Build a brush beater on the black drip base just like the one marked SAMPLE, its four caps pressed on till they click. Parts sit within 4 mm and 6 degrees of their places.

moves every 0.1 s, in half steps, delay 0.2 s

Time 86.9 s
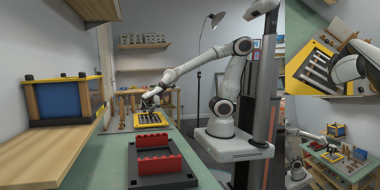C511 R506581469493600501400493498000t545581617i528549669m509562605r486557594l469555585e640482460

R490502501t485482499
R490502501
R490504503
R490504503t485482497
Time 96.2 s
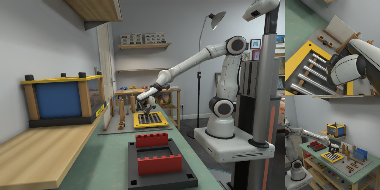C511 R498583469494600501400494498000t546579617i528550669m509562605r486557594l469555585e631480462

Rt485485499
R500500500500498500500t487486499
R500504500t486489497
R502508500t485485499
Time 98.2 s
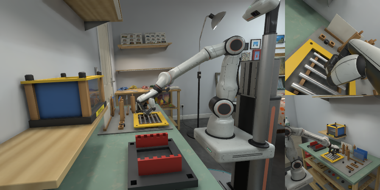C511 R498586469494600501400494497000t546578617i528550669m509562605r486557594l469555585e630480463

Rt486489497i496520508
R500498500t485485499i495522509
R500498500t485484498i495523509
Rt485484499i495525509
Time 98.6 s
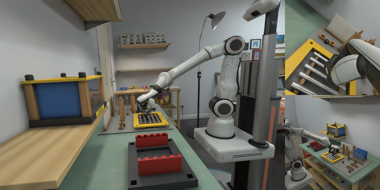C511 R498586469494600501400494497000t546579617i528550669m509562605r486557594l469555585e630480463

Rt485484499i494528510
Rt485484497i494529510
Rt485484499i494531510
Ri493533510
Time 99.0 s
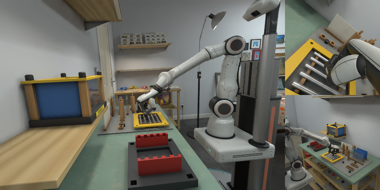C511 R499586469494600501400494497000t546579617i527553671m509562605r486557594l469555585e630480463

Ri493534511
Ri499512505
Ri500505502
Ri500505502
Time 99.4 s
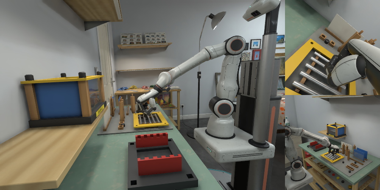C511 R499586469494600501400494497000t544577619i527553671m509562605r486557594l469555585e630480463

Ri500505502
Ri500505502
Ri500505502
Ri500505502
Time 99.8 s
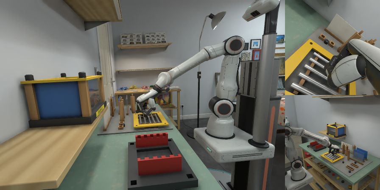C511 R498586469494600501400494497000t544575619i528547667m509562605r486557594l469555585e629480463

Ri500505502
Ri500505502
Ri499505502
Ri500504502
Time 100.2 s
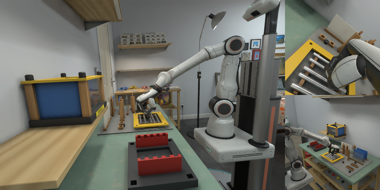C511 R498586469494600501400494497000t544572619i527536659m509562605r486557594l469555585e629480463

Ri500504502
hold
Ri501504503
Ri501504503
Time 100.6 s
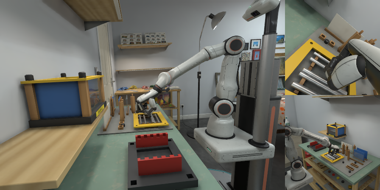C511 R498586469494600501400494497000t544570619i525532655m509562605r486557594l469555585e630480463

R500492500
R502484500i501504503
R502474500500500502500
R502468500500500504500
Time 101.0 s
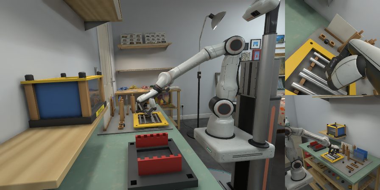C511 R498585469494600501400494497000t544570619i526532655m509562605r486557594l469555585e630480463

R504464500501500508500
R508466497499502512500
R510474497499502514500
R508486497499500512500
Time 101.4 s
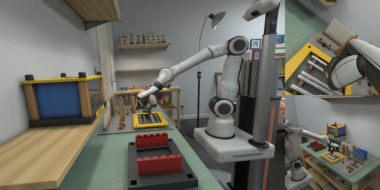C511 R499578469489599501401489497000t544570619i526532655m509562605r486557594l469555585e637481461

R506492498499500510500
R504494500499500508500
hold
hold
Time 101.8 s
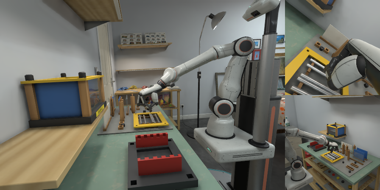C511 R499575468481598501402481498000t544570619i526532655m509562605r486557594l469555585e641483460

hold
Rt490493499i501508506
Rt490491515i502529518
Rt487475543i503567527
Rt488437558i499598522
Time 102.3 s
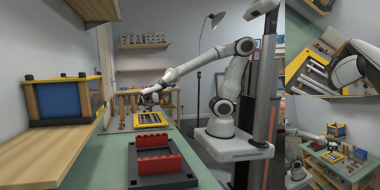C511 R500574468479598500402479498000t544570619i526533656m509562605r486557594l469555585e642483460

Rt482415546i496585509l501500500
Rt486442513i493547494
Rt490472498i495520494
Rt495491498i498513496
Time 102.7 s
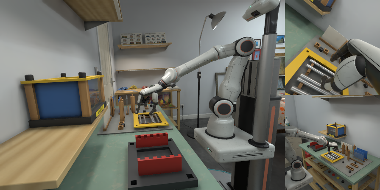C511 R500575468479598500402479498074t529501678i525632681m509562605r486557594l469555585e642483460

hold
Rt499506501i500497500
Rt500512501i500490501
Rt500514500i500490500
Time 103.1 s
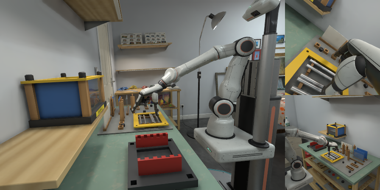C511 R500574468479598500402479498097t522485676i521646677m509562605r486557594l470555585e642483460

Rt500511500i500492499
Rt500511500i500492499
Rt500513500i500489500
Rt500512500i500488500
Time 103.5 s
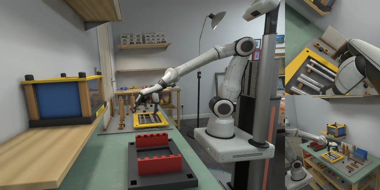C511 R500574468479598500402479498073t521502677i522631678m509562605r486557594l470555585e642483460

Rt500511500i500488500
Rt500510500i500488500
Rt500510500i500488500
Rt500509500i500488500
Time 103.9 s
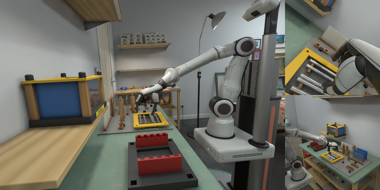C511 R500574468479598500402479498052t522516677i522617678m509562605r486557594l470555585e642483460

Rt500509500i500488500
Rt500509500i500488500
Rt500510500i500488500
Rt500510500i500487500
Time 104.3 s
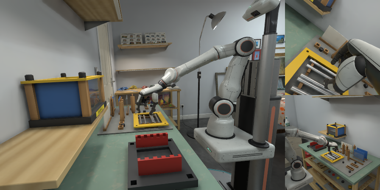C511 R500574468479598500402479498030t521530677i522600678m509562605r486557594l470555585e642483460

Rt500511500i501488500
Rt500511500i501494500
Rt500500499i500497499
Rt500506498i501491497m500500498r500500498l501501498
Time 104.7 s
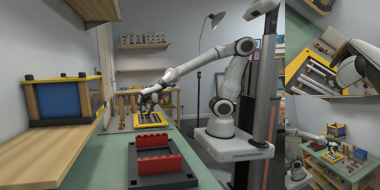C511 R500574468479598500402479498009t522543677i523584679m509562605r486557594l470555585e642483460

Rt500503500i500499500m500500501r500500499l501501500
Rt500502501m500500501
Rt499502501m500500501r500500501l500500501
Rt500504499i500496499m500500499r500501500l500500499
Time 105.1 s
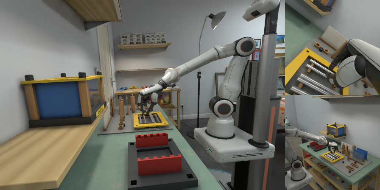C511 R500574468479598500402479498001t522548676i523580677m509562605r486557593l470556584e642483460

Rt500502500i500501500m500500499r500500501l500499500
Rt500501500m499500500
Rm500500501
hold
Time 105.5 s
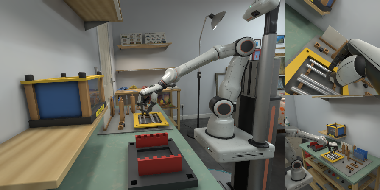C511 R500574468479598500402479498000t521550676i523580678m509562605r486557594l470555585e642483460

Rl500501500
hold
R500502500
R500514500r500500499l501500500
R502528500
R500532500
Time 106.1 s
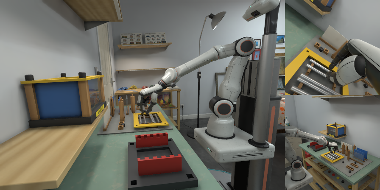C511 R500576468479598500402479498000t521551676i523582678m509562606r486557594l470556585e642483460

R500526500
R500514500
R502504502
hold
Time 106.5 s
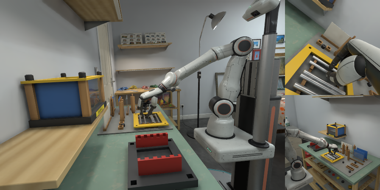C511 R500581468480598500402480498000t521551676i523582678m509562606r486557594l470556585e639482460

hold
hold
R500502500
R500504500
R500506500
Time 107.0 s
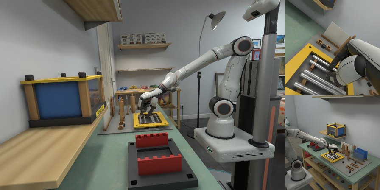C511 R500582468479598500402479498000t521551676i523582678m509562606r486557594l470556585e639482460

R500504500
R500502500
R500502500
R500502500
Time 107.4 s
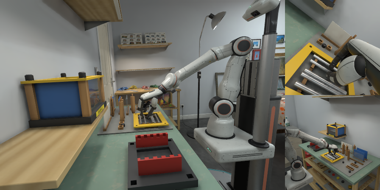C511 R500583468479598500402479498000t521551676i523582678m509562606r486557594l470556585e639482460

R500504500
hold
R500504500
hold
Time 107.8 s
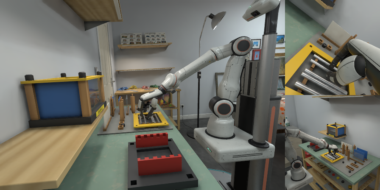C511 R499583468479598500402479498000t521551676i523582678m509562606r486557594l470556585e638482461

R502504500
hold
R500502500
R500502502
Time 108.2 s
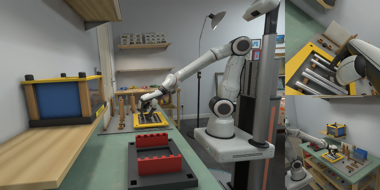C511 R500584468479598500402479498000t521551676i523582678m509562606r486557594l470556585e638482461

R500504502
hold
hold
Ri499500500
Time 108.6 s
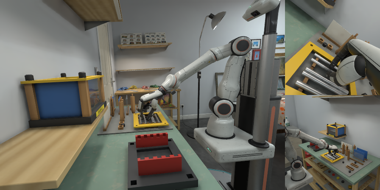C511 R499585468479598500402479498001t521551676i523583678m509562606r486557594l470556585e637482461

hold
Rt500503500i500501500
Rt500504500
Rt500504500
Rt500501500i500499500m500500499
Rt500503499i500495499m500500498r500501498l500500498
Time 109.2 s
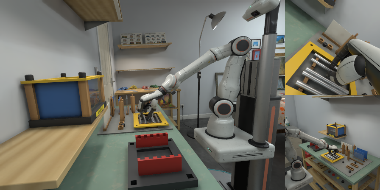C511 R500585468479598500402479498000t521553677i523583678m509562606r486557594l470556585e637482461

Rt501507497i501491497m500499495r500500496l500500496
Rt501508497i502491497r500500496l501501496
Rt501509497i502491497m500500495r500500496l501501496
Ri501492498m500500495r500500496l501501496
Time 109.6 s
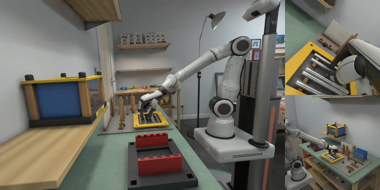C511 R500585468479598500402479498000t522554676i523582678m509562603r486557592l470556583e637482461

Rm500500496r500501496
Rm500500496r500501496l500501497
Rm500500496r500501496l500501497
hold
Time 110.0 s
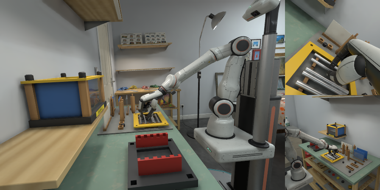C511 R499585468479598500402479498000t522554676i523581678m509562597r486557586l470557577e637482461

R500498500m500500496r499501497l500501497
R500496500
R500494500m500501497r500502498l500501498
R502492500
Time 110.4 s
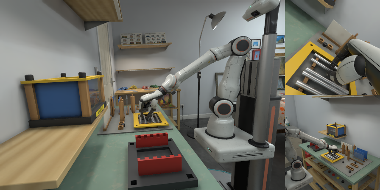C511 R499585468479598500402479498000t522554676i523581678m509562592r486558581l469559574e638482461

R502490502m500502498r500502499
R500488502
R500486500
R500486500
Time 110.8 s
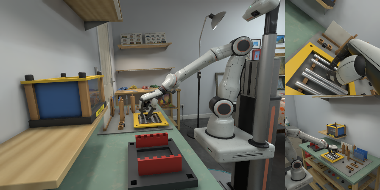C511 R500583468479598500402479498000t522554676i523581678m509564590r486560580l469559572e638482460

R500486502
hold
hold
hold
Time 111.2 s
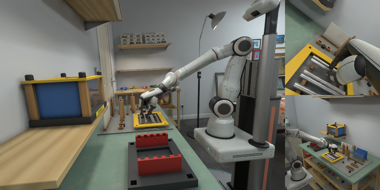C511 R500580468479598500402479498000t522554676i523581678m509565589r486561580l469559572e640482460

hold
hold
R498484498500500496500
R496468496501500492500
R493454490501498488500
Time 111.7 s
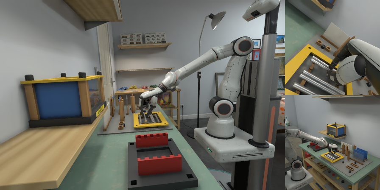C511 R500580468480598500402480498000t522554676i523581678m509565589r486561580l469559572e640482460

R491446483501498488500
R485448463501500490500
R484456443499500492500
R485466429500500494500
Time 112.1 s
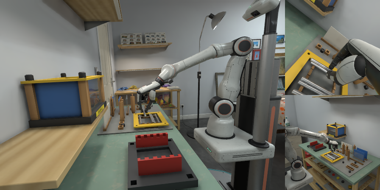C511 R498570465487599501401487497000t522554676i523581678m509565589r486561580l469559572e640482461

R488472425
R490480423500498498500
R490486421
R492490420
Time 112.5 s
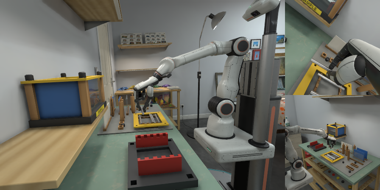C511 R495563447492600502400492497000t522554676i523581678m509565589r486561580l469559572e637481466

R494490420
R496494420
R496496420
R498498420
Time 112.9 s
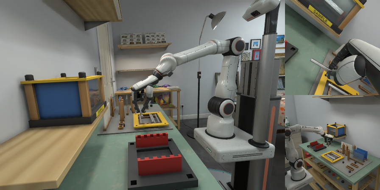C511 R494561430492600502400492497000t522554676i523581678m509565589r486561580l469559572e632481468

R498498422498498502500
R500500422496498504500
R500500422496498506500
R500502422498498506500
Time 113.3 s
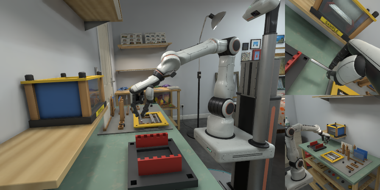C511 R493561412490600501401490496000t522554676i523581678m509565589r486561580l469559572e626480468

R500502422498500506500
R502502420497500508500
R504502421497498508500
R504502421498498506500
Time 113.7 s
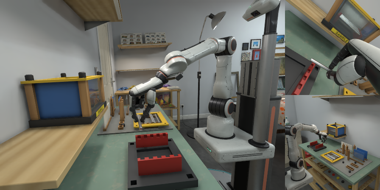C511 R493562394485599501401485496000t522554676i523581678m509565589r486561580l469559572e619479465

R502502420498500506500
R502504422
R504506425498498502500
R506516439498498502500
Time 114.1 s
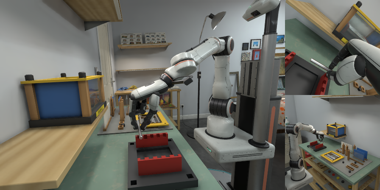C511 R493562376481598501402481496000t522554676i523581678m509565589r486561580l469559572e612480459

R505524458
R504526474
R503518484
R502510494
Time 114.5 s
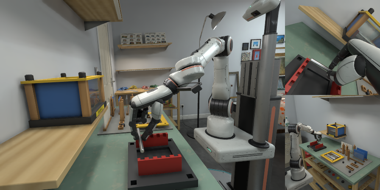C511 R493566366480598500402481495000t522554676i523581678m509565589r486561580l469559572e608481453

R502502500
R502498502
hold
hold
hold
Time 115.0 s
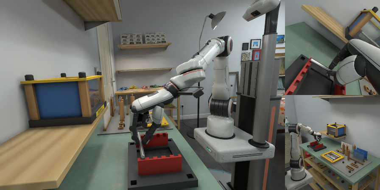C511 R494569364480598500402480495000t522554676i523581678m509565589r486561580l469559572e607481452

hold
hold
R500496504
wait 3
R502500502
R502506502500502500500
R502508502498504500500
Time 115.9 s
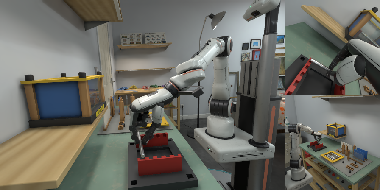C511 R494568365480598500402480495000t522554676i523581678m509565589r486561580l469559572e607481452

R502504502498502500500
R500500502
R500500502
R500502502
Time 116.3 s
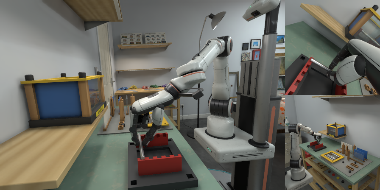C511 R494570365480598499402480497000t522554676i523581678m509565589r486561580l469559572e607481451

R502502502
R502502502
R502502502i501491497r499501499
R502502502
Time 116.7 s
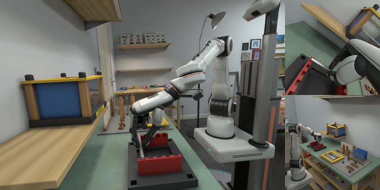C511 R494571365480598499402480497000t522554676i523581678m509565589r486561580l469559572e606481451

R500502502
R500502502
R500502502
R502502502
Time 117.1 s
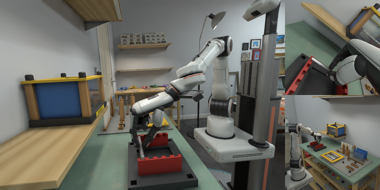C511 R494571364480598499402480497000t522554676i523581678m509565589r485561579l469559572e606481451

hold
R502502502
hold
R500502502
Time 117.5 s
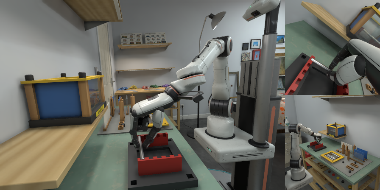C511 R494572364480598499402480497000t522554676i523581678m509565589r485561579l469559572e606482451

R500502502
hold
hold
R502498502
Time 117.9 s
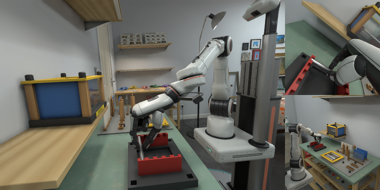C511 R494573364480598499402480497000t522554676i523581678m509565589r485561579l469559572e606482451

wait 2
R500498502
hold
Rt500508498
Rt500504499i500496499
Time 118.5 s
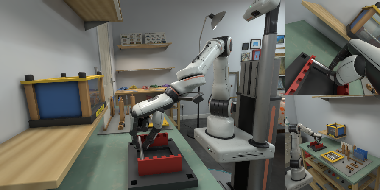C511 R494573365480598499402480497000t522554676i523581678m509565589r485561579l469559572e606482451

Rt501500500i500501500
Rt500499500
Ri500501500
hold
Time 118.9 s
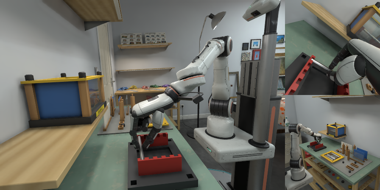C511 R494573364480598499402480497000t522553676i523582678m509565589r485561579l469559572e606482451

hold
R502484502
R502468504
R505448514t500499500m500499502r500499501l500499501
